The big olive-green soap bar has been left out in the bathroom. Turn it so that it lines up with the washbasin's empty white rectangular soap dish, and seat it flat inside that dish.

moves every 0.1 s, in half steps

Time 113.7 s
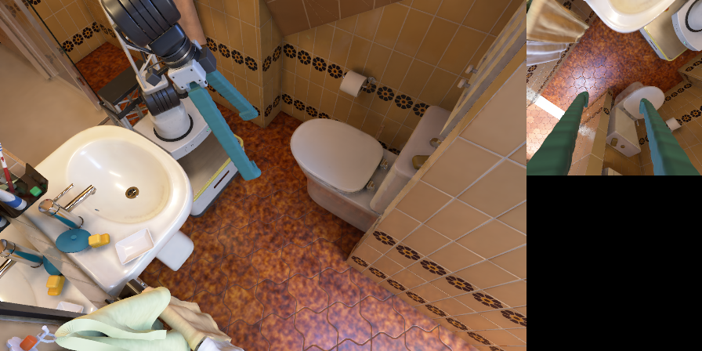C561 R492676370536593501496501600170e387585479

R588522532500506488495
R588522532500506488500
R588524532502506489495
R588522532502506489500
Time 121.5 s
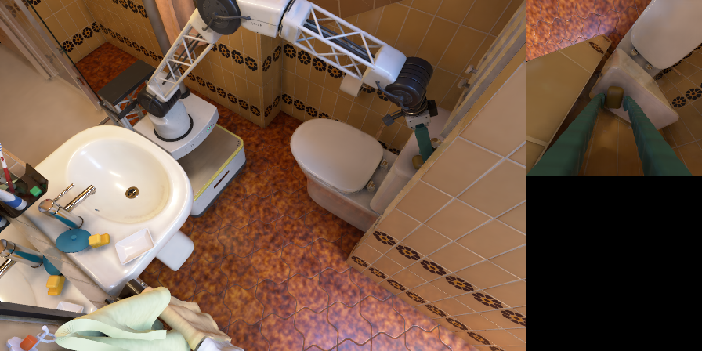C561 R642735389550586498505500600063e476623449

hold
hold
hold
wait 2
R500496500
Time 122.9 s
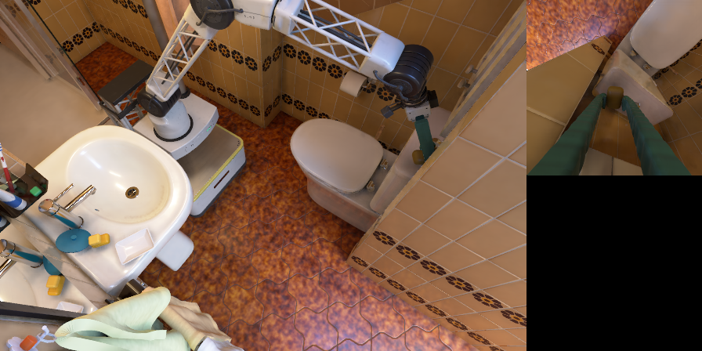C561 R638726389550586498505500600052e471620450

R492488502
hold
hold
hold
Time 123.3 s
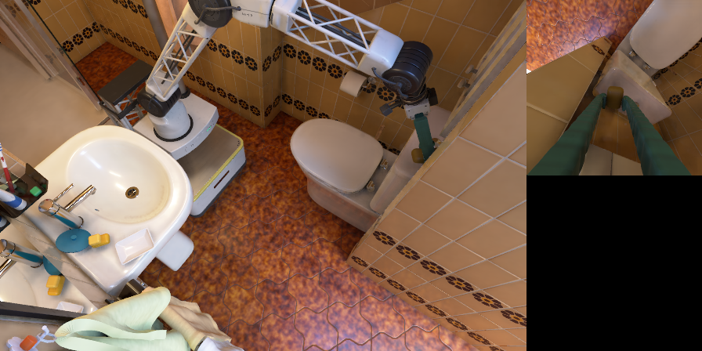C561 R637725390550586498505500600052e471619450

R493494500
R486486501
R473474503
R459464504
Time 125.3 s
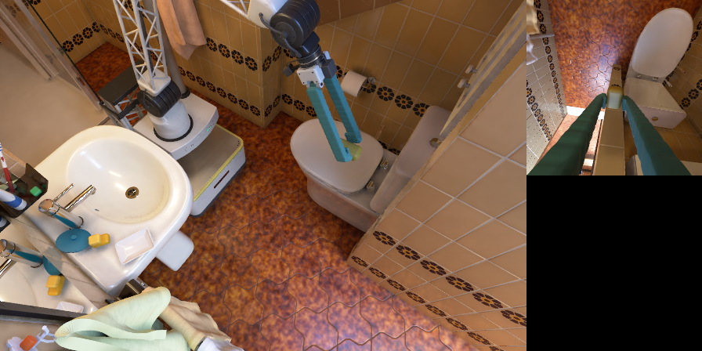C561 R562705384544586473554498584052e409588478

R408498468500538504500
R408496468500538504500
R411496467498538503500
R412496468498538503500
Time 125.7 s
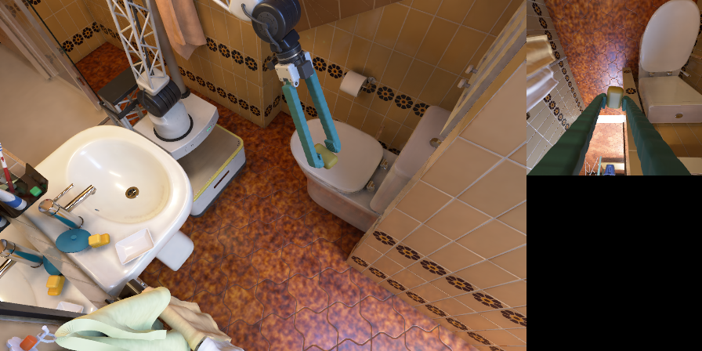C561 R543704377535586463575498566052e400586483

R414498469500538504500
R417498473500536504500
R417502473500534504500
R418500471498536503500
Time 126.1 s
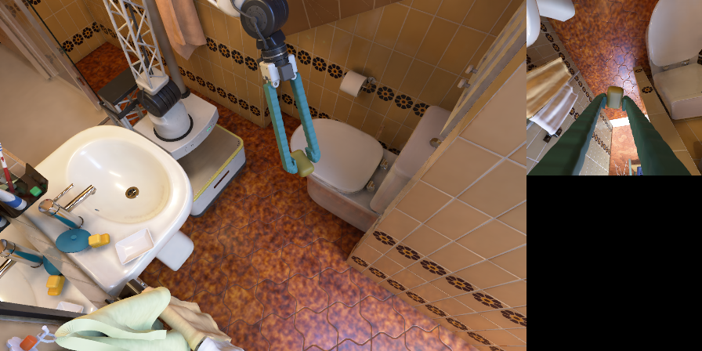C561 R525704371524586455589499545052e395585486

R416500470501536503500
R413500471501536503500
R414502469500536504500
R417500468498536503500
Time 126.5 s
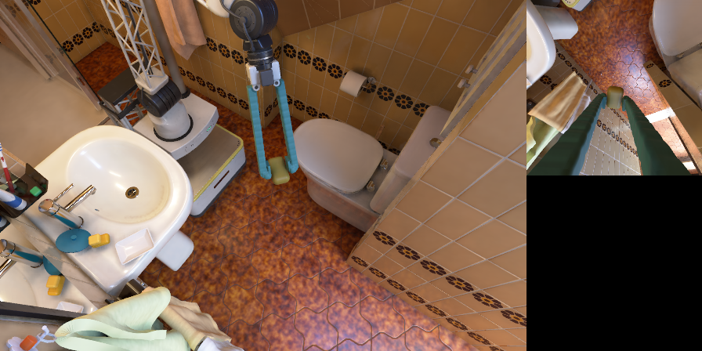C561 R506704364512587452598498521052e392584487

R417502468498536503500
R416502470498536503500
R416504470500536504500
R415506467501536503500
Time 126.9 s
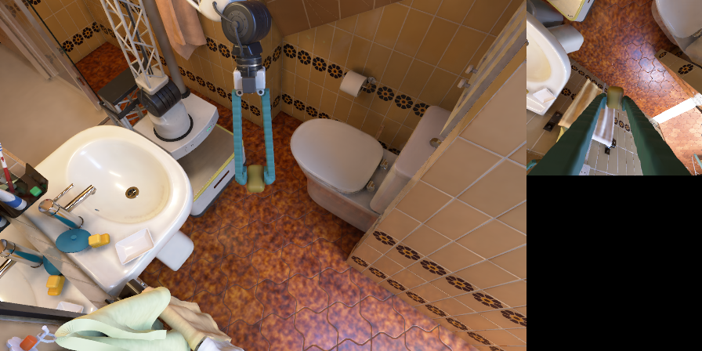C561 R489705358499587450600499496052e391584487

R416506465501536503500
R416506465498536503500
R417504468498534503500
R417504468498534503500
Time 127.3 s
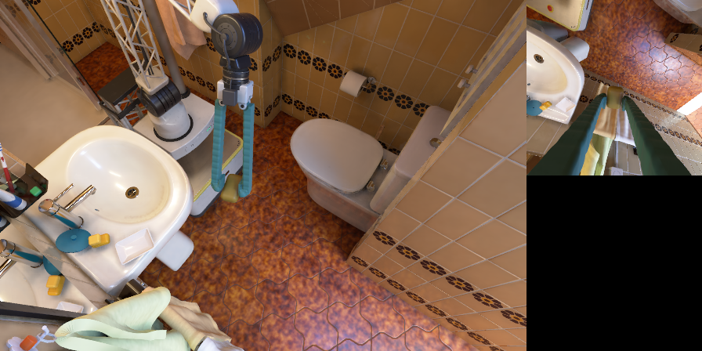C561 R473706351488587452597499474052e392584484

R417504468500532504500
R417506468500532504500
R416504470498530503500
R417506468498528503500
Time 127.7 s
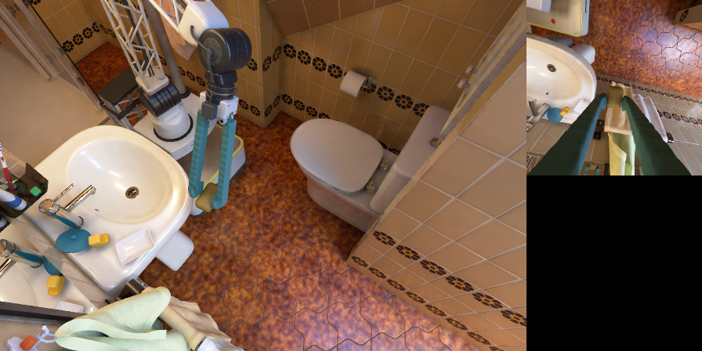C561 R453707344476587457587499450052e393585481

R413508466498528503500
R410512464499530502500
R407512465498532503500
R406512467500530504500
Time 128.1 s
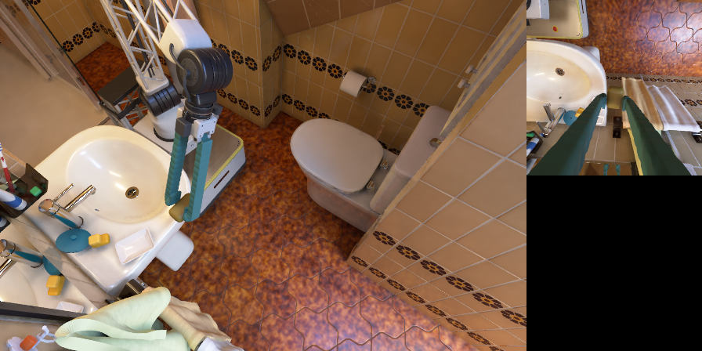C561 R434710337468587463574499433052e393586475

R409514466500530504500
R411518467498530503500
R414522469498526503500
R419524469498522503500
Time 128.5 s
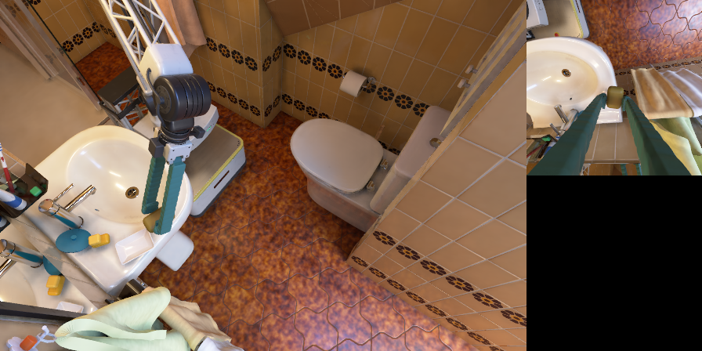C561 R414713330461587471559499419052e394587468

R424528468500518504500
R428532468500514504500
R433538468
R440546468
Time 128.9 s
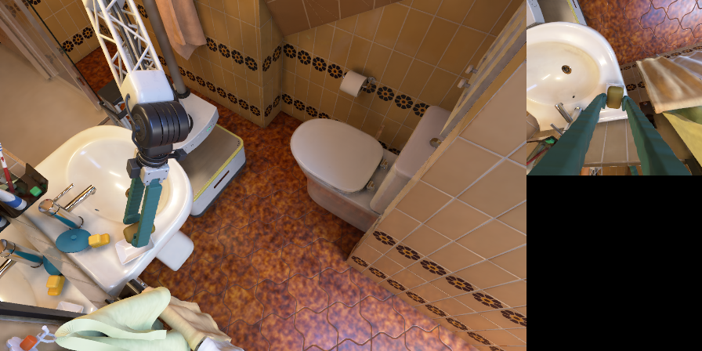C561 R399720323457587475550500413052e393588460

R453552473499500502500
R465550480
R477536487
R489522491
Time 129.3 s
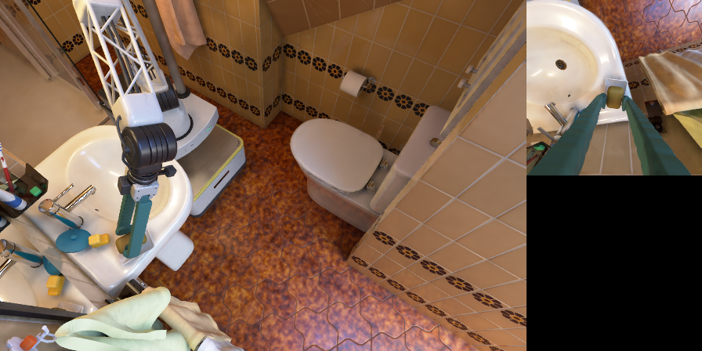C561 R391730319456586475550500413052e393590455

R498510496
hold
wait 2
R500500500
R498502499
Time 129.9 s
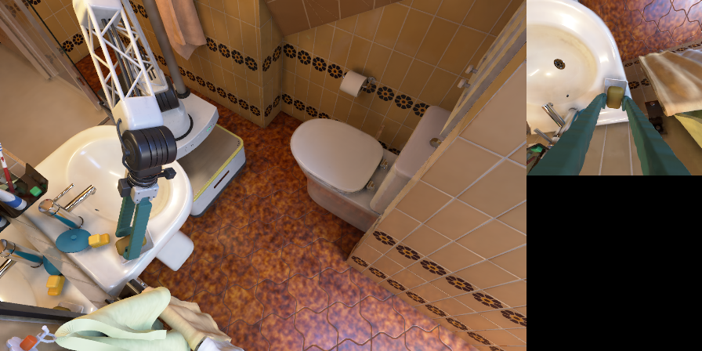C561 R390731318456586475550500413052e393590454

R498506499
R499510502
R499512502
R498514499498500499500
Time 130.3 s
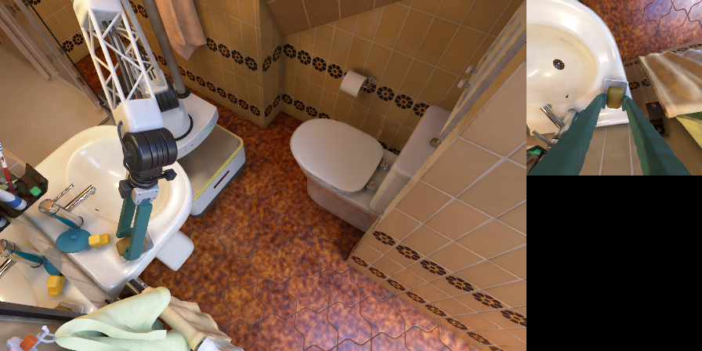C561 R390734318456586475550500413052e393590453

R498514499
R498512499
hold
R499504502
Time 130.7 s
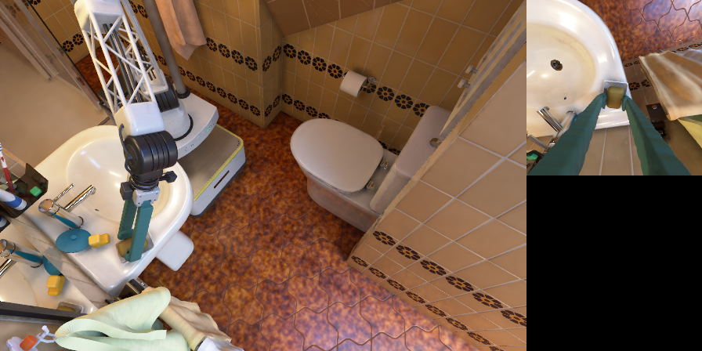C561 R390736318457586475550500413052e393590453

hold
hold
R500498500
hold
R500500500500500500521
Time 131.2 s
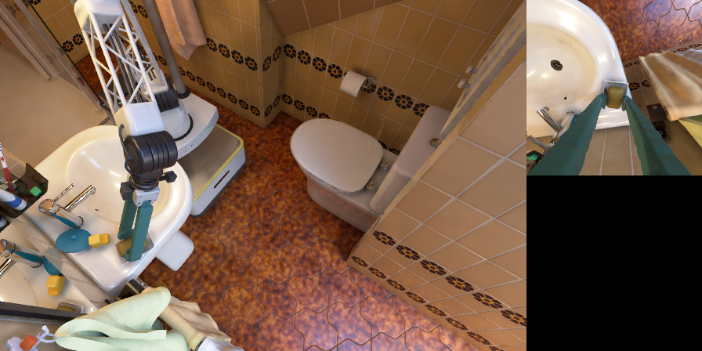C561 R389737318457586475550499413052e393590453

hold
hold
hold
hold
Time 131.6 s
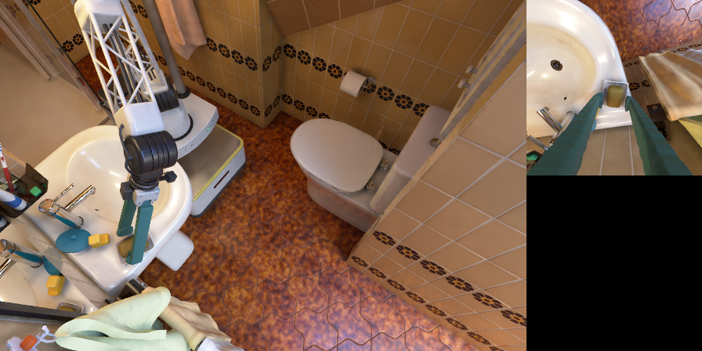C561 R389737318457586474550499413074e393590453

hold
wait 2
R502492501
R503482502
R507468504
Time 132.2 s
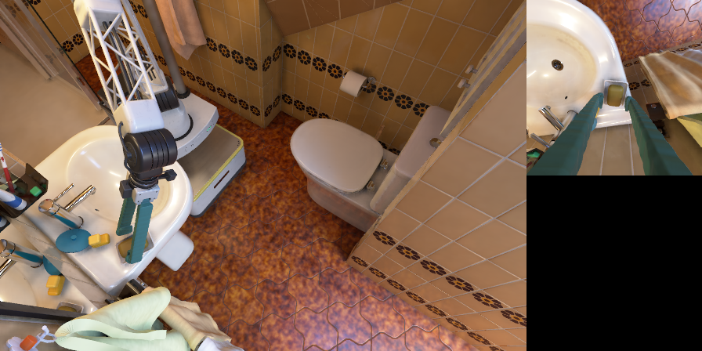C561 R390734318457586474550499413074e393590454

R511454504500500500536
R518432508
R525418512
R528414519
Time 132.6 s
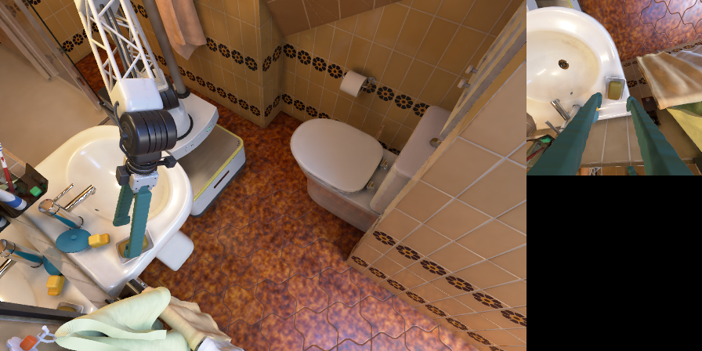C561 R394719320457586474550499414089e392588459

R532418521
R538420522
R541420521
R545422522
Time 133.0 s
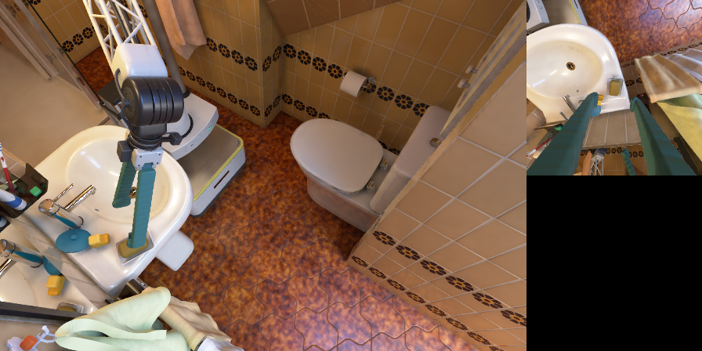C561 R403702325457586474550499414110e392587465

R548428525
R543440525
R535454520
R525470512
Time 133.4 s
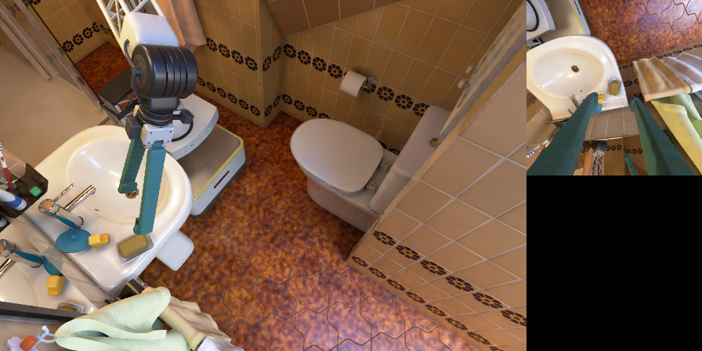C561 R411690330457586474550499414110e393587468

R515482506
R507492504
hold
R500500500
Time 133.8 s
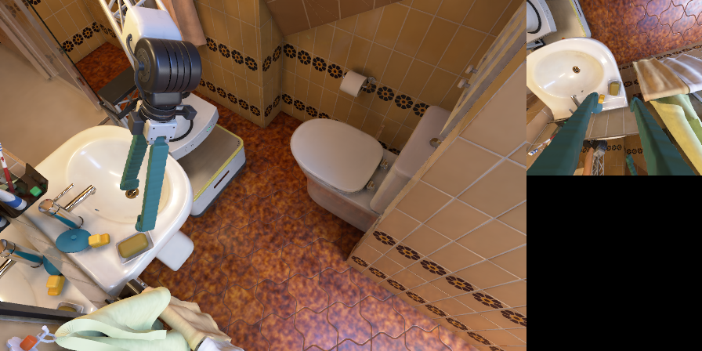C561 R413688331457586474550499413110e393587468

hold
hold
hold
hold
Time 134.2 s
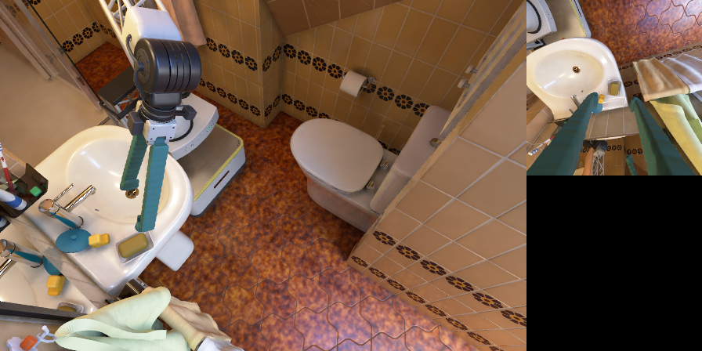C561 R412688331457586474550499413110e393587468

hold
hold
hold
hold
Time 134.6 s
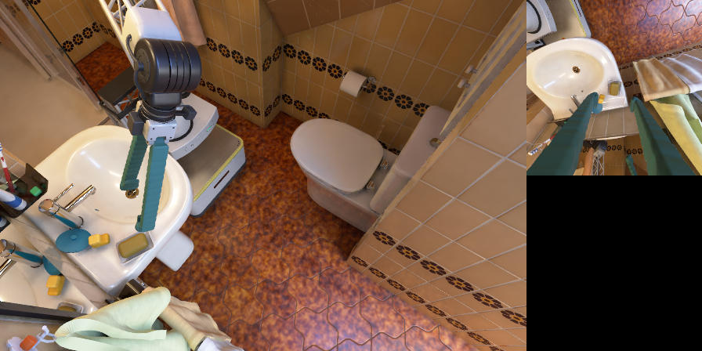C561 R412688331457586474550499413110e393587468

done
